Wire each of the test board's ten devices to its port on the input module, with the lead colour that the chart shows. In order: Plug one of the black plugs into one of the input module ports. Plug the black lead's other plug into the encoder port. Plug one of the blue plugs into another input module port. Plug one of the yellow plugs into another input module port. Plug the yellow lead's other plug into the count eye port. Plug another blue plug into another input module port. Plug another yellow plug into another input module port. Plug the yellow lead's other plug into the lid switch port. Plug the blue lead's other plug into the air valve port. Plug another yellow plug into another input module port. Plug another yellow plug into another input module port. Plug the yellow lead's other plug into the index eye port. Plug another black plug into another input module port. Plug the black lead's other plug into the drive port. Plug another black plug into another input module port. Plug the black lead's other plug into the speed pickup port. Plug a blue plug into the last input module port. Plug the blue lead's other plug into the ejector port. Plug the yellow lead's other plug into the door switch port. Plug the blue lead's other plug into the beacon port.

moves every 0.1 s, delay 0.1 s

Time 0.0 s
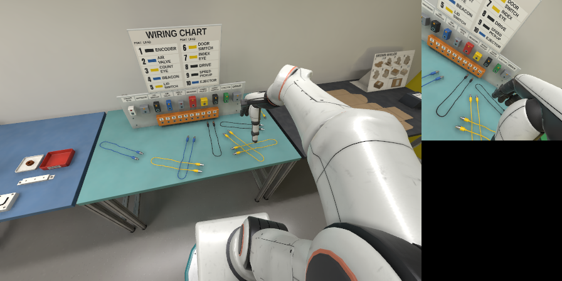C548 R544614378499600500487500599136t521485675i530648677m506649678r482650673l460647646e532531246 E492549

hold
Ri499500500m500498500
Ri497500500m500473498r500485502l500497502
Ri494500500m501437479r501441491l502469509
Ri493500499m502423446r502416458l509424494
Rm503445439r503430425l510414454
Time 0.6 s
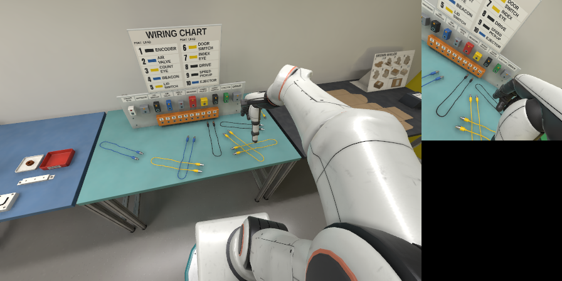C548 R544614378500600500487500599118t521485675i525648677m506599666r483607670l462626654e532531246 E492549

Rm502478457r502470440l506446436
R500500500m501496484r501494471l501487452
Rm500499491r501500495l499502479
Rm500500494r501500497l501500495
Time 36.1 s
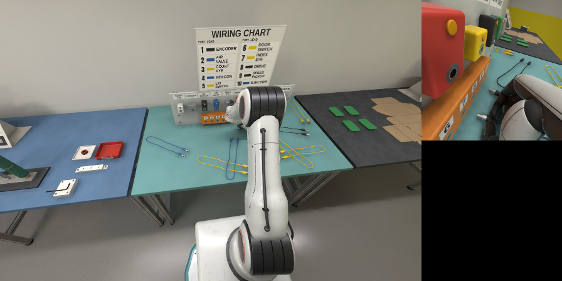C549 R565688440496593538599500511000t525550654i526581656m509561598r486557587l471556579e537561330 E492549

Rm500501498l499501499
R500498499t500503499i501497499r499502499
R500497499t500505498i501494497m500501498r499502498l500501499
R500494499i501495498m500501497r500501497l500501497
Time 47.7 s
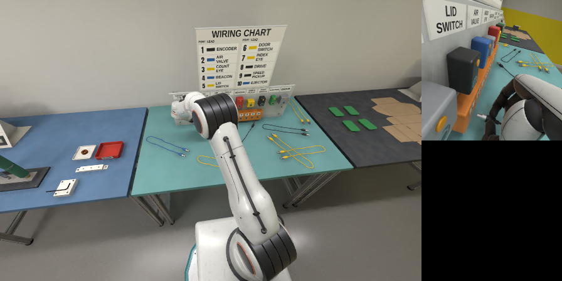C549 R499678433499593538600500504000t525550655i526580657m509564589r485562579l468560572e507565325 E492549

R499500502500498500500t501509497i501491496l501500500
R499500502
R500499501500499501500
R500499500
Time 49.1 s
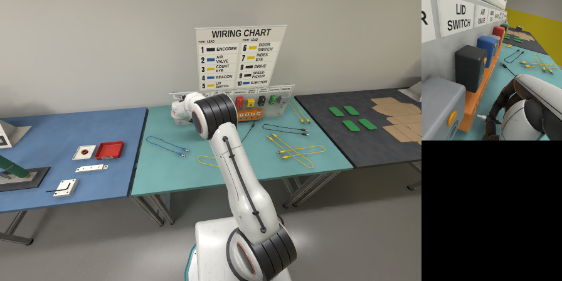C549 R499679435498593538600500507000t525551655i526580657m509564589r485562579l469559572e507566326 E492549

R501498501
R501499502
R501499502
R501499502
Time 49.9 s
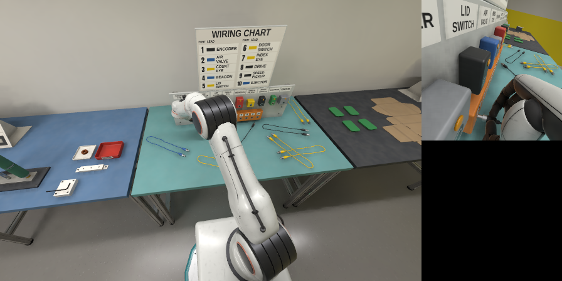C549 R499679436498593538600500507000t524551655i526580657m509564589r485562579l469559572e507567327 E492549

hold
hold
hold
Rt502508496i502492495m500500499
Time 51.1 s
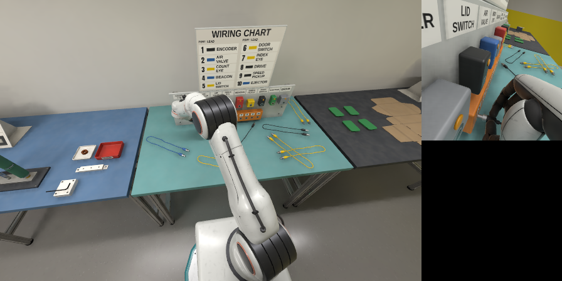C549 R499679437498593538600500507000t525551654i526579656m509564588r485562579l469559572e507567327 E492549

R500498499t503517492i503484491
R500497499t503516492
R501497500t505517491i496484490
R502499499t505516492i504485491
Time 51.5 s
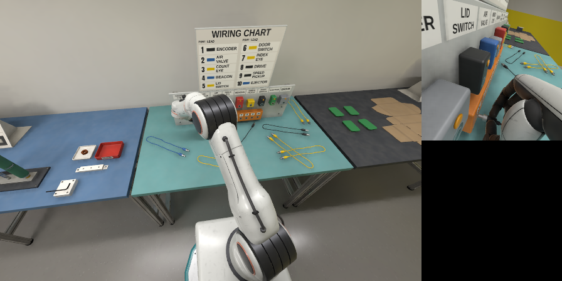C549 R499679436498593538600500507000t524551654i526579657m509564588r485562579l469559572e507566327 E492549

R502500498t504514493i502487492
R502500499t502510495i497490494m500501499r500500499l500500499
R502500500t503508496i498492495
R501499502i501492496m500500501
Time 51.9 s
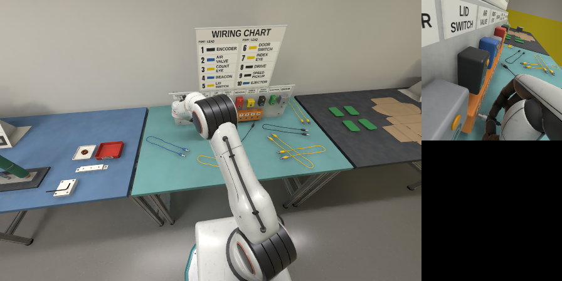C549 R499679436498593538600500507000t525551655i526579657m509565588r485562579l468560571e507566327 E492549

R500499502l501500500
R500498502l501500501
R501498502t502510495i502490495r500500501
R501499503t502512494i502489494
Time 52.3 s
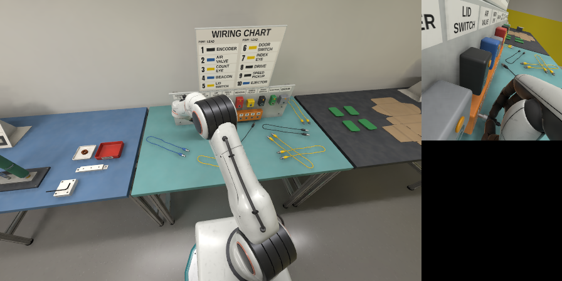C549 R499679437498593537600500507000t526551655i526579657m509564589r486561579l468560572e507567327 E492549

Rt502514493i503487493
R500499503t503516493i503485492
Rt503517492i503483491
R500498503501500500500i503483490
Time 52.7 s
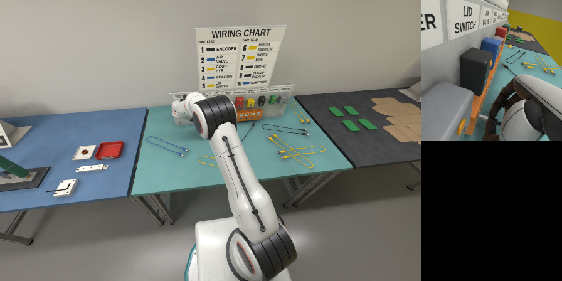C549 R499679438498593538600500507000t524552654i526580657m509564589r486561580l468560572e507567328 E492549

Rt504517491
R500498503501500501500
hold
R499498502i500482489
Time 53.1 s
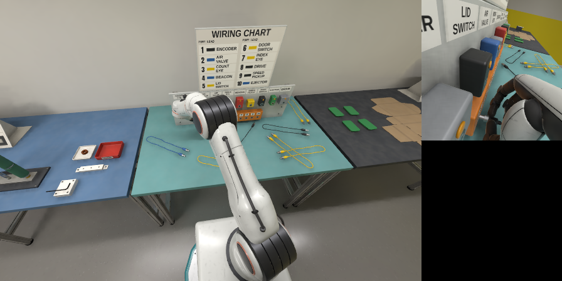C549 R499679438497592538600500506000t523552654i530580658m509564589r486561580l468560572e507567328 E492549

R499498500
R501499500
Rt506517492i504484490
R502499501t505516492i503484491r500500499
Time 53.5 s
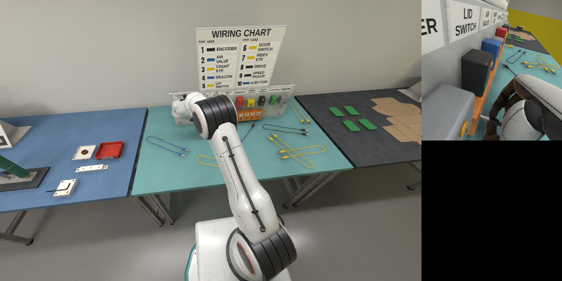C549 R499679438497592539600500507000t524552654i526579657m509564589r486561580l468560572e507567327 E492549

R501498503t505517491i502483489
R500498504501500500500i500482488
Ri504483490
hold
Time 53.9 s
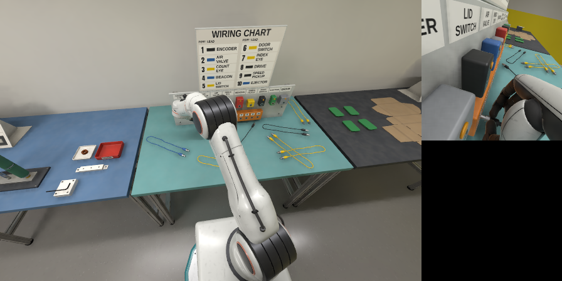C549 R499679438498592539600500506000t525552654i528580657m509564589r486561579l468559572e507567328 E492549

R500498504
R499498504502500501500t507517491i496481487
R500498503503500501500
hold
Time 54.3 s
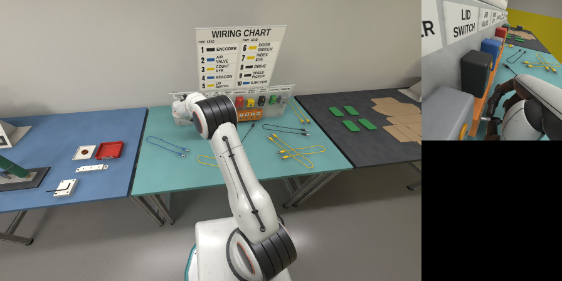C549 R499679440497591541600501506000t524551655i527579657m509564589r486561579l468559572e507567328 E492549

R502499500501500500500t507516492i502485491
Rt505518491i503484491
R501498502
hold
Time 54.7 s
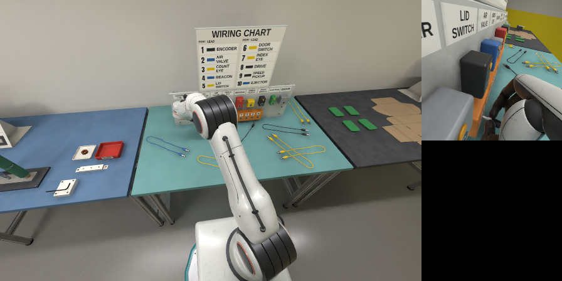C549 R499679439497591542600501506000t526551655i526579657m509564589r486561579l468559572e507567327 E492549

R500498503
R500498503
R500498504501499500500
hold
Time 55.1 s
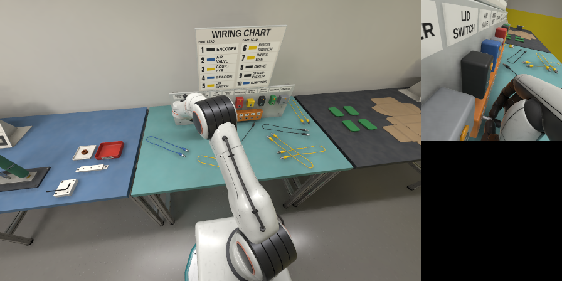C549 R499679440497591542600501506000t526551655i526579657m509564589r486561579l468559572e507567328 E492549

R500498503501499501500
R500498502
R500498502502500500500
R501499499500500500500
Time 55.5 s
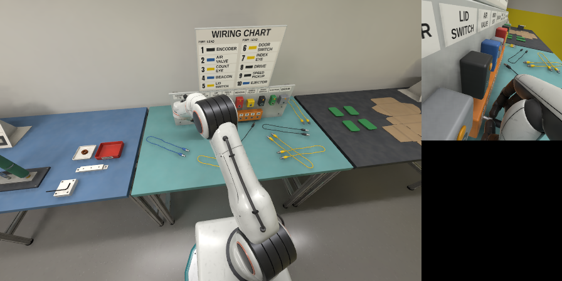C549 R499679440496590544600501507000t526551655i526579657m509564589r486561579l468559572e507567327 E492549

hold
R501499500
hold
hold
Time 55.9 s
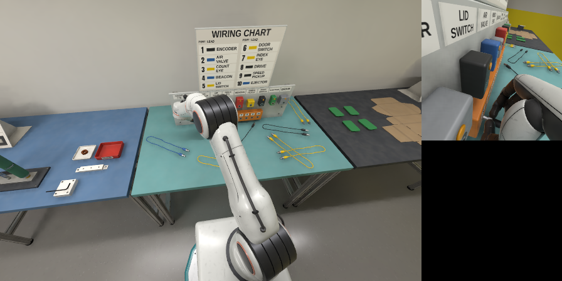C549 R499679440496590543600501507000t527551655i526579657m509564589r486561579l468559572e507567327 E492549

R501499497
R502499493
R503498488t502516492i503486492
R503498485t501512494i502490494m500500499l500500499
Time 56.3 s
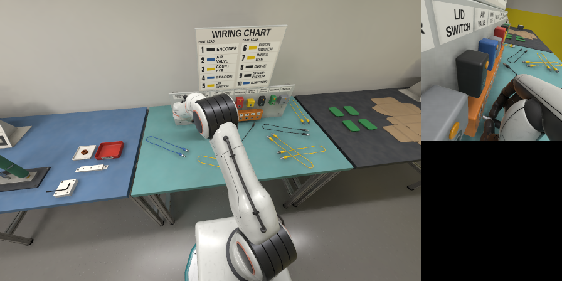C549 R500679437496590543600501507000t528551655i526578657m509564589r486561579l468559572e508565326 E492549

R503499484t500509496i501493496
R504499485t500508496i501494497l501500500
R503499488t500509495i501493496
R501499491t500508496i501494497
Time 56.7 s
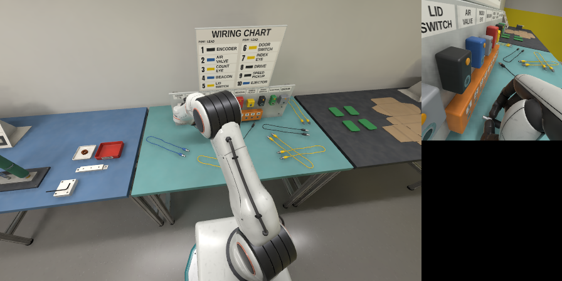C549 R501679431496590543600501507000t527551655i526579656m509564588r486561579l469559572e509561322 E492549

Rm500500501
R501499498
hold
hold
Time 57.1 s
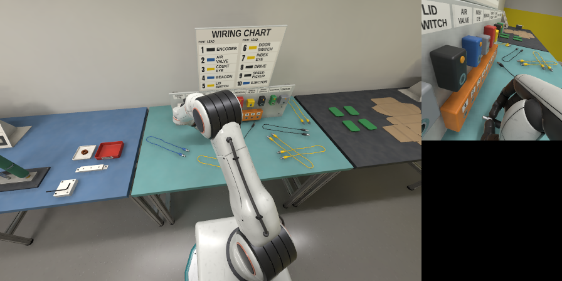C549 R500679430496590543600501507000t527551655i526579656m509564589r486561579l469559572e509561322 E492549

hold
hold
hold
hold
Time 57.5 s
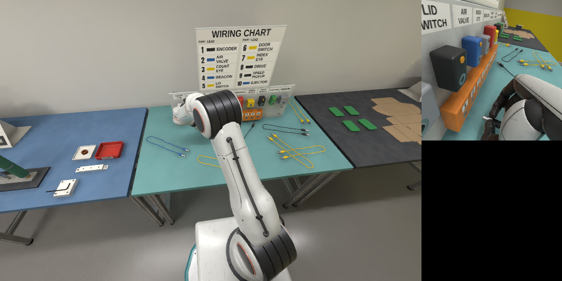C549 R500679430496590543600501507000t527551655i526579656m509564589r486561579l469559572e509561322 E492549

hold
Rt500509496i501493497
hold
hold
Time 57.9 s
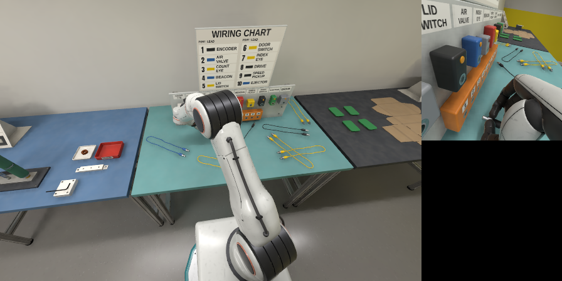C549 R500679430496590543600501507000t526552655i526579657m509564589r486561579l469559572e509561322 E492549

hold
hold
hold
hold
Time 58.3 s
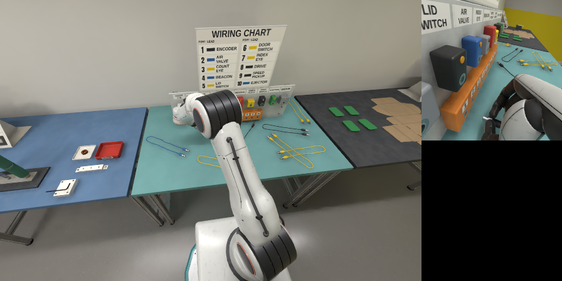C549 R500679430496590543600501507000t526552655i526579657m509564589r486561579l469559572e509561322 E492549

hold
hold
hold
hold
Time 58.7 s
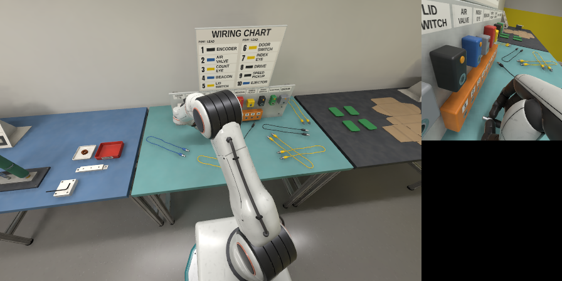C549 R500679430496590543600501507000t526552655i526579657m509564589r486561579l469559572e509561322 E492549

hold
hold
hold
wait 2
R501503499499500500500
